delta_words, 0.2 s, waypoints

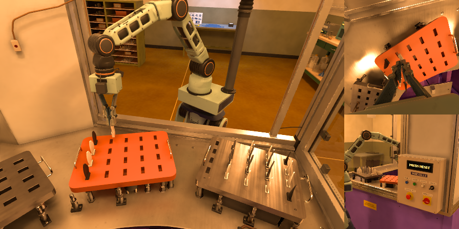R -226 433 617, 0 99 -11, 99 -1 -12, 4. Base. Camera 637, 2 54 84, 100 -3 0

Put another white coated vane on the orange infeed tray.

R left 14 down 17 ccw 1 tipleft 1 close 4 B500500500
